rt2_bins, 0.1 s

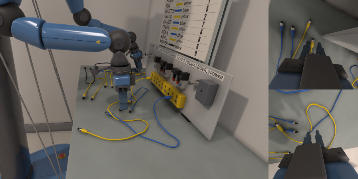R 373 -261 79, 15 -1 -99, -11 -99 0, 18. L 612 327 64, 41 10 -91, 22 -97 0, 27. Base. Camera 241 -778 362, 28 88 -38, 96 -26 12

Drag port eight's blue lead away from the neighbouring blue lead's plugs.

0 129 127 127 127 128 114 205 128 128 128 128 128 128 181 128 128 128
